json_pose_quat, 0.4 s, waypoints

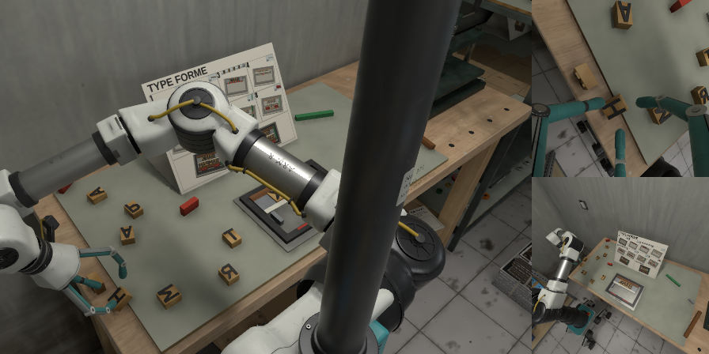R 450 102 71, 3 -46 -89, -83 -50 23, 50, tips 0 -31 199, 27 16 200, -27 15 200. Base. Camera -116 242 854, 53 -52 -67, -66 -75 5
{"arm": {"position": [0.450, 0.102, 0.071], "rotation": [0.203, 0.857, -0.457, 0.125], "gripper": 0.050, "thumb": [0.000, -0.031, 0.199], "index": [0.027, 0.016, 0.200], "middle": [-0.027, 0.015, 0.200]}, "base": [0.000, 0.000, 0.000]}

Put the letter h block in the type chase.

{"arm": {"position": [0.450, 0.098, 0.062], "rotation": [0.208, 0.854, -0.457, 0.132], "index": [0.028, 0.016, 0.200], "middle": [-0.028, 0.015, 0.200]}}
